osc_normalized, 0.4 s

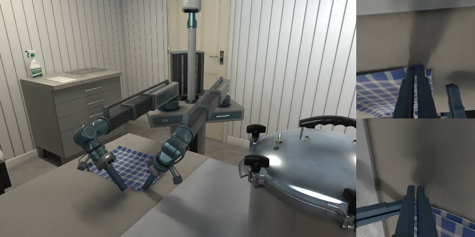R 718 -455 28, 34 51 -79, -63 -50 -60, 3. L 711 -367 16, -38 -39 -84, 71 -70 1, 4. Camera 1536 -403 597, -92 18 -35, 20 98 -1

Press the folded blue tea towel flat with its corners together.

[0.001, 0.004, 0.001, 0.000, 0.000, 0.000, 0.83, 0.005, -0.009, 0.004, 0.000, 0.000, 0.000, 0.82]
